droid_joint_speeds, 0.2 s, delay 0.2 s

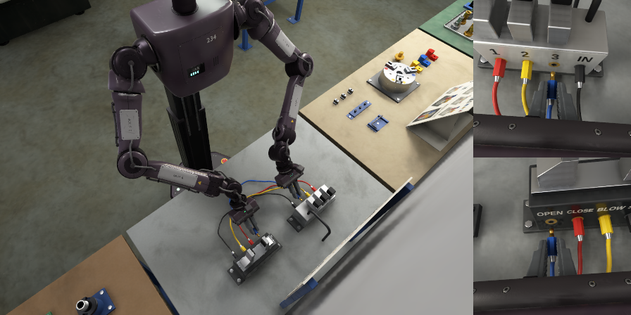R joints 40 30 -84 78 -1 -45 -98, 579 -98 55, 67 5 -74, 7 -100 0, 13. L joints 35 35 -79 83 0 -49 -96, 564 142 56, 66 4 -75, 6 -100 0, 13. Torso joints 940. Base. Camera 839 -374 1209, -42 31 -85, 58 81 0

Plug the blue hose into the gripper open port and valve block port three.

[0.03, -0.06, 0.03, -0.13, -0.06, 0.07, 0.01, 1.00, 0.03, -0.07, 0.04, -0.13, -0.06, 0.05, 0.01, 1.00, 0.000, 0.000, 0.000, 0.00]
